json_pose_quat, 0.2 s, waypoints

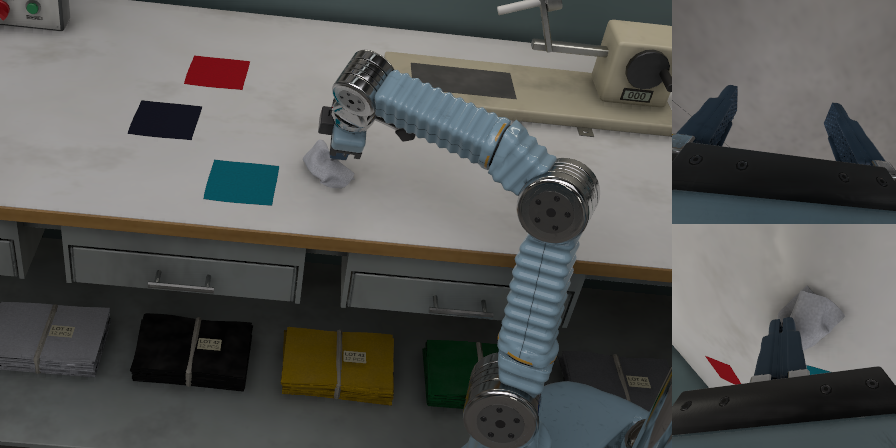R 30 -632 899, -30 -39 -87, 63 61 -49, 2. L 424 202 956, 0 0 -100, 0 100 0, 94. Camera 981 214 1768, -59 -51 -63, -72 69 11
{"right": {"position": [0.030, -0.632, 0.899], "rotation": [0.065, -0.368, -0.894, 0.247], "gripper": 0.002}, "left": {"position": [0.424, 0.202, 0.956], "rotation": [0.001, 0.000, -1.000, 0.000], "gripper": 0.094}}

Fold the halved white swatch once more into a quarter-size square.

{"right": {"position": [0.019, -0.640, 0.895], "rotation": [0.039, -0.371, -0.910, 0.182], "gripper": 0.003}, "left": {"rotation": [0.000, 0.000, -1.000, 0.000]}}
